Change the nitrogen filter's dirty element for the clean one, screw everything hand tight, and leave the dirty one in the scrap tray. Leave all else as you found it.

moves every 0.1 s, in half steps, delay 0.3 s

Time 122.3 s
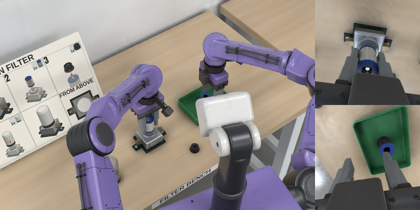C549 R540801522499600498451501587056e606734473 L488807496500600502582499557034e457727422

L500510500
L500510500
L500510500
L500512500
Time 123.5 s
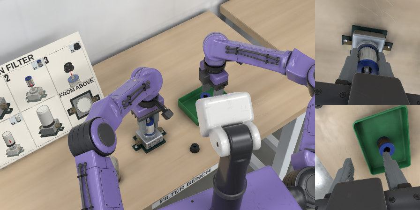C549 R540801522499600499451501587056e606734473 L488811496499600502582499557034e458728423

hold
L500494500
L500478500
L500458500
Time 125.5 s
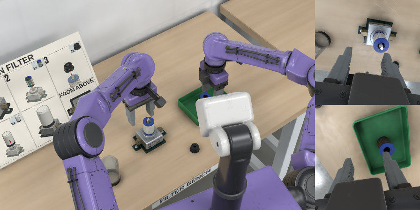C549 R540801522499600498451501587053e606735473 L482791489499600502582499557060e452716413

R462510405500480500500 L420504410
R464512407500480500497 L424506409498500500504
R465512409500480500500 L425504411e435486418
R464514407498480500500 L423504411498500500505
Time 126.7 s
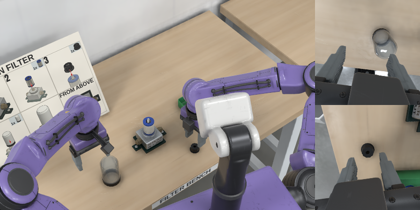C549 R525815487500600498430501572044e603735474 L447793451500600503582498557078e422710376

hold
hold
hold
hold
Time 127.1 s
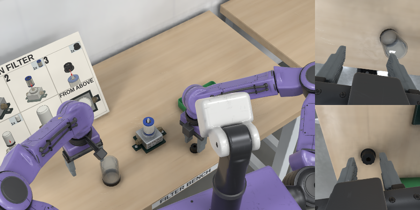C549 R525819487500600498430501572044e602736475 L444793449500600502582499557078e420711373

R500506500500492500503
R500514502500486500495
R500522502500482500500e501520506
R500524502500480500497
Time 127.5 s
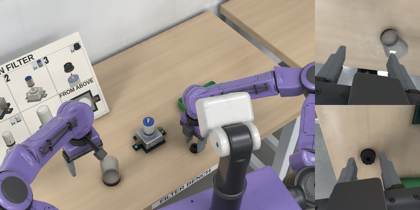C549 R525819487500600498430501571047e602737475 L444793449500600502582499557078e420711373

R500524502500480500500
R500522502500480500500
hold
hold
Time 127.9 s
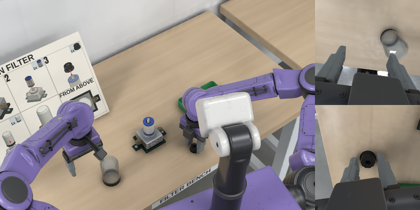C549 R525823487500600498422501563036e602740476 L444793449500600502582499557078e420711373

R500502500
hold
hold
R500500500500500500464
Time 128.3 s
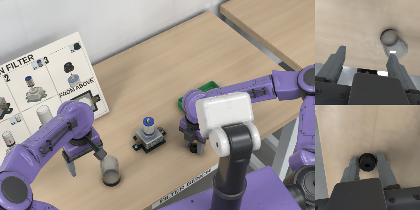C549 R525825487500600498419501558036e602741476 L444793449500600502582499557078e420711373

hold
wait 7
R500500498500500500515
R500500498500500500506
hold
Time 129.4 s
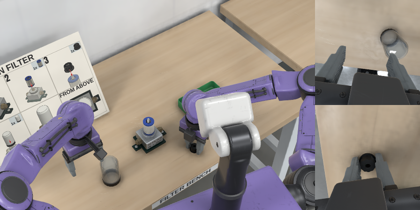C549 R525825488500600498419501558030e602741476 L444793449500600502582499557078e420711373

hold
R500498500
R500496500
hold
hold
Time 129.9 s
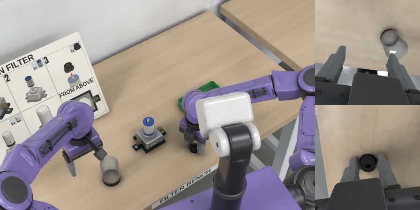C549 R525825487500600498419501558036e602741476 L444793449500600502582499557078e420711373

hold
R500498500500500500464
hold
hold
hold
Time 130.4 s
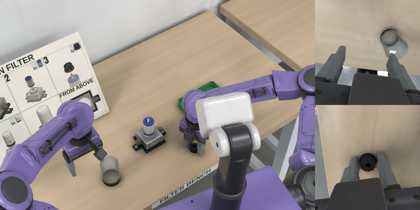C549 R525825487500600498419501558036e602741476 L444793449500600502582499557078e420711373

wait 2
R500484500
R500468500
R500452500
R498446498e509480493
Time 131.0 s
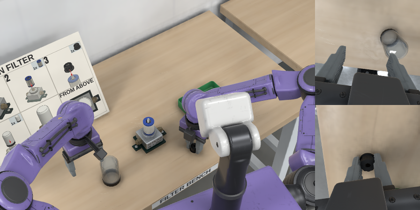C549 R525824487500600498419501558026e602740476 L444793449500600502582499557078e420711373

R486436501 Le496504500
R474428505
R463422508
R457420510
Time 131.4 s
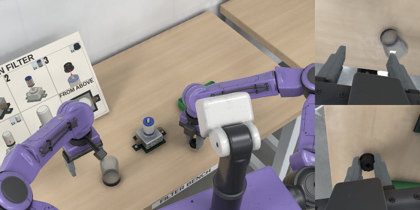C549 R525816487500600498419501558026e603737475 L444793449500600502582499557078e420710373

R441430514
R428442519
R416456523
R410460525e416494501
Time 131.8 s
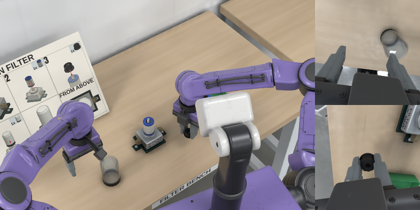C549 R518803489500600498419501558026e597731474 L444793449500600502582499557078e420711373

R408462525
R412464525
R424474520502500502500
R437488516
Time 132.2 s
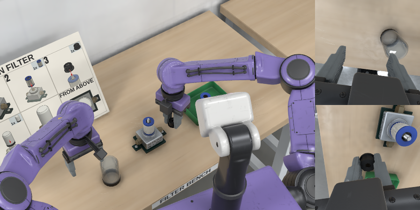C549 R503796493501600498419502558026e583729474 L444793449500600502582499557078e420711373

R449498513
R455502513
R469508507
R482512504
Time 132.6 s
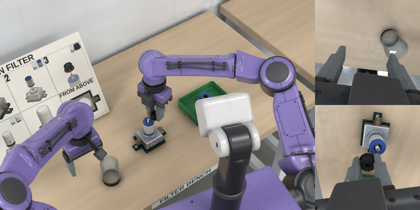C549 R492793496500600498419501558026e571729472 L444793449500600502582499557078e420711373

R494518501
R500518500
hold
hold
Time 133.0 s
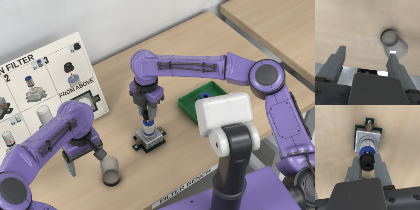C549 R488794497500600498419501558026e567731472 L444793449500600502582499557078e420711373

R500502500
hold
hold
R500502500
R500504500
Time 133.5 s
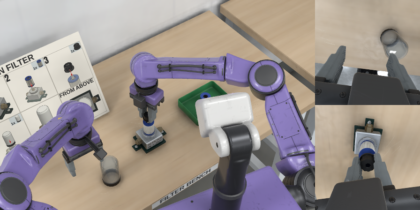C549 R488796497500600498419501558026e567731472 L444793449500600502582499557078e420711373

R500506500
R500506500
R502506500
R502506500e503510506
R502508500
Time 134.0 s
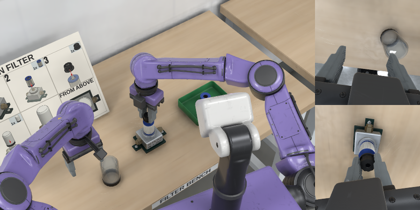C549 R488797497500600498419501558026e567732472 L444793449500600502582499557078e420711373

R500508500
R500508500
R500506500
hold
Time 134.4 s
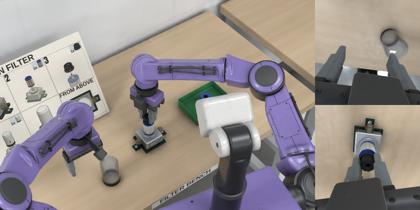C549 R488798497500600498419501558026e567733473 L444793449500600502582499557078e420711373

hold
R500504500500520500500
R500504500500538500500
R500504500500554500500
R500504500500560500500
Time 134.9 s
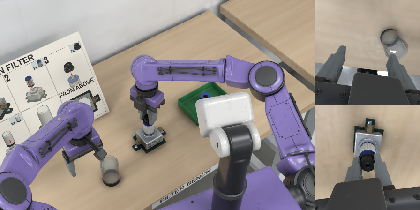C549 R488798497500600498419501558026e567733473 L444793449500600502582499557078e420711373

R500504500500562500500
R500504500500562500500e495486492
R500504500500562500500
R500504500500564500500
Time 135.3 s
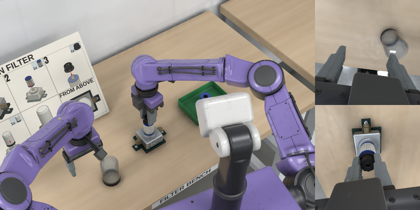C549 R488798497499600498439501579026e566730471 L444793449500600502582499557078e420711373

R500504500500580500500
R500504500500600500500e488476483
R500504500500614500500
R500504500500622500500
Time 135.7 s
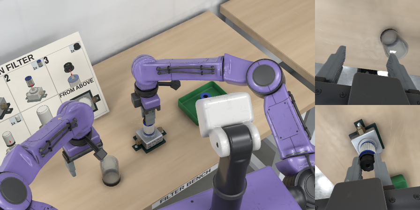C549 R488798496499600499470501596026e565727470 L444793449500600502582499557078e420711373

R500504500500622500500
R500504500500624500500e479470474
R500504500500622500500
R500504500500616500500
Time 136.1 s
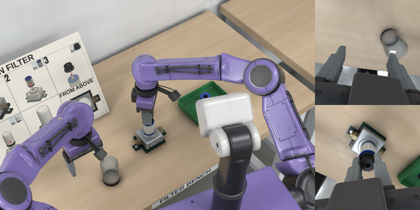C549 R488799495498600500533501594026e562722466 L444793449500600502582499557078e420711373

R500504500500584500500
R500504500500548500500
hold
hold
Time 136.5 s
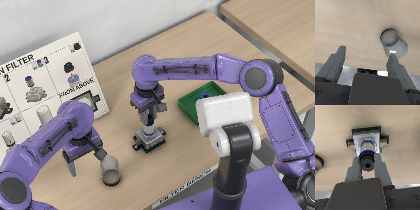C549 R488799495498600501585501553026e559718461 L444793449500600502582499557078e420711373

hold
R500504498500544500500e493496493
R500504498500588500500
R500504498500626500500
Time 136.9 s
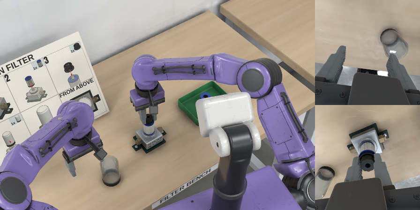C549 R487799495498600501591501541026e558717461 L444793449500600502582499557078e420711373

R500504498500638500500
R500504498500640500500e466482463
R500504498500640500500
R500504498500640500500
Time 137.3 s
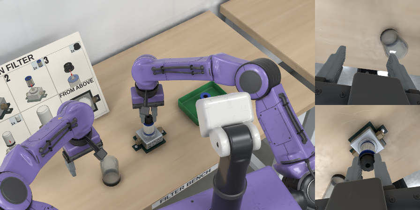C549 R487799495499600502600501495026e555714456 L444793449500600502582499557078e420711373

R500506498500642500500
R498504498500642500500
R498504498500634500500e467498467
R498504500500596500500
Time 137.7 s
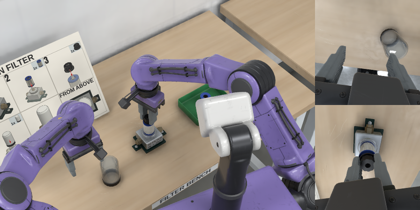C549 R486799495500600502566501425026e549712450 L444793449500600502582499557078e420711373

R498504500500554500500
hold
hold
hold
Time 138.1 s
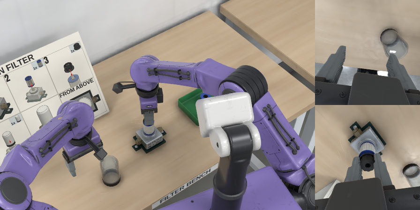C549 R486799496502600501504501400026e545711445 L444793449500600502582499557078e420711373

hold
R498502500500500500515
R498500500
hold
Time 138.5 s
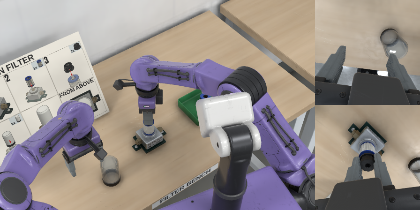C549 R486799496502600501499501400026e545711445 L444793448500600502582499557078e420711373

hold
hold
R502500498500492500500
R500500500500456500500
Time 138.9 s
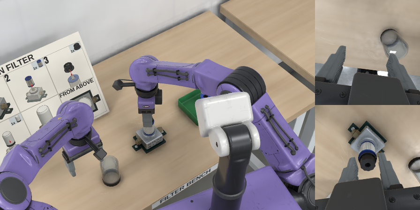C549 R485799496502600501499501400041e545711445 L444793449500600502582499557078e420711373

R500500500500414500500
R500500500498382500500
R500500500498368500500
R500500500500364500500e534510541
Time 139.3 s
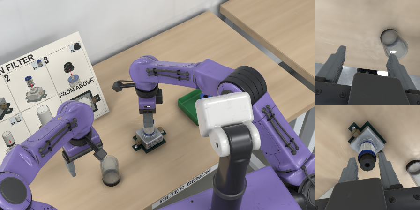C549 R486799496501600501519501402041e546711446 L444793449500600502582499557078e420711373

R500500500500364500500
R500500500500364500500
R502500500500364500500
R502500500500364500500e534522541
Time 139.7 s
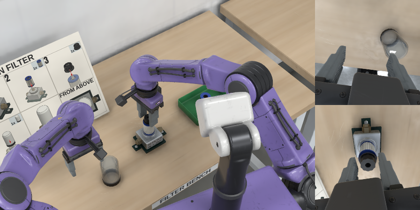C549 R486799495500600502582501442041e551713452 L444793449500600502582499557078e420711373

R500500500500364500500
R500500500500364500500
R500500502500364500500
R500500500500362500500e528532535
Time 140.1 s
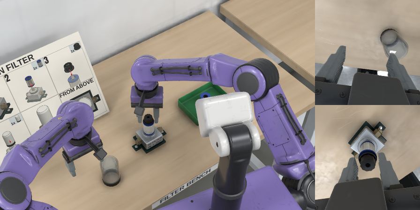C549 R487799494499600501599501516041e557716459 L444793449500600502582499557078e420711373

R500500500500362500500
R500500500500364500500
R500500500500364500500e521536532
R500500500500364500500
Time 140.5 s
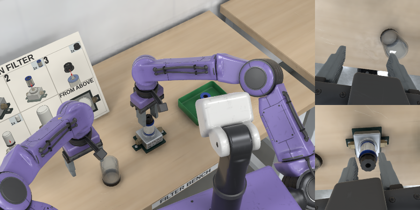C549 R488799495498600500558501582041e561721465 L444793449500600502582499557078e420711373

R500500500500364500500
R500500500500364500500e517540524
R500500500500364500500
R500500500500364500500
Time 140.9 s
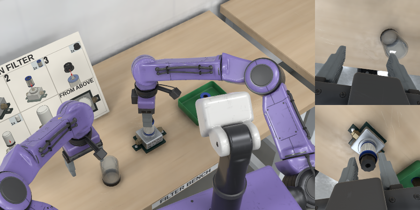C549 R488799496499600499483501599041e565727470 L444793449500600502582499557078e420711373

R500500500500364500500e512542519
R500500500500364500500
R500500500500364500500
R500500500500364500500e510542515
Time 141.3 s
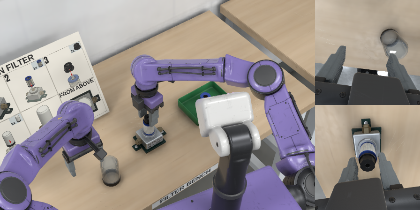C549 R488799497500600498419501558041e567733473 L444793449500600502582499557078e420711373

R500500500500364500500
R500500498500362500500
R500500500500362500500e505542510
R500500500500364502500
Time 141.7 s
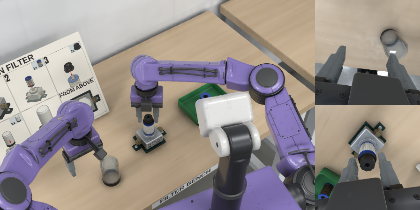C549 R487799497501600498401501484041e568740476 L444793449500600502582499557078e420711373

R500500500500364500500
R502500500500364500500e503542508
R500502498500370500500
R500502500500406500500
